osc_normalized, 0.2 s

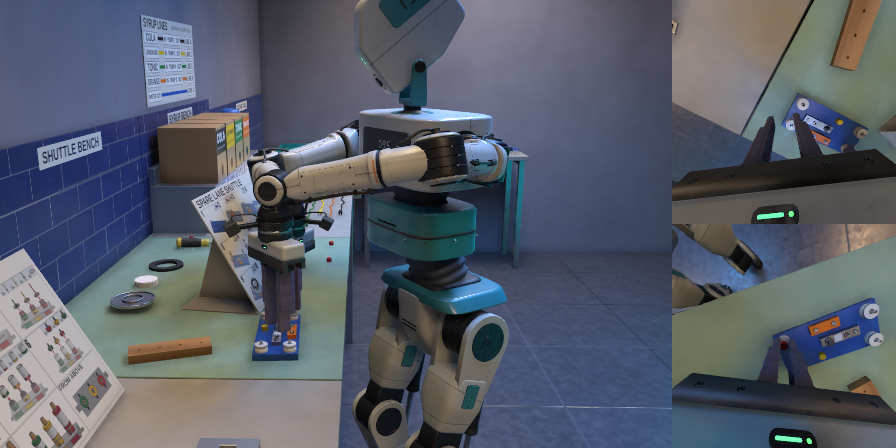R 425 62 44, 0 0 -100, 84 55 0, 14. L 530 225 88, 0 0 -100, 14 -99 0, 34. Base. Camera 980 1285 565, -46 -85 -24, -88 48 -1

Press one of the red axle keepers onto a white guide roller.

[-0.002, -0.003, -0.012, -0.002, 0.003, 0.001, 0.63, 0.000, 0.000, 0.000, 0.000, 0.000, 0.000, 0.46, 0.000, 0.000, 0.000]
